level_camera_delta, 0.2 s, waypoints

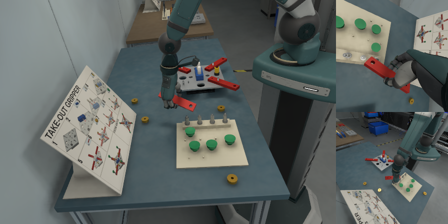R -23 519 776, 23 83 50, -51 55 -67, 27, tips 15 26 124, 24 68 125, 6 68 125. Base. Camera 642, -7 59 80, 99 11 0

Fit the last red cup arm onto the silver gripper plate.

R501498517499518506485t501516496i499492498m500491497
